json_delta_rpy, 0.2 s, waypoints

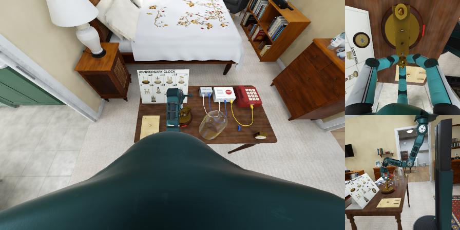R 544 -59 189, 0 0 -100, -91 43 0, 20, tips 0 -18 152, 16 9 152, -15 9 152. Base. Head -3 62. Camera 94 -3 917, 46 -2 -89, -5 -100 0

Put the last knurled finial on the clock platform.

{"arm": {"position": {"x": 0.1, "y": 1.0, "z": -16.1}, "grip": 0.03, "thumb": {"thumb_x": 0.0, "thumb_y": 6.5, "thumb_z": -2.9}, "index": {"index_x": -7.0, "index_y": -7.0, "index_z": -4.0}, "middle": {"middle_x": 8.1, "middle_y": -4.1, "middle_z": -4.0}}}
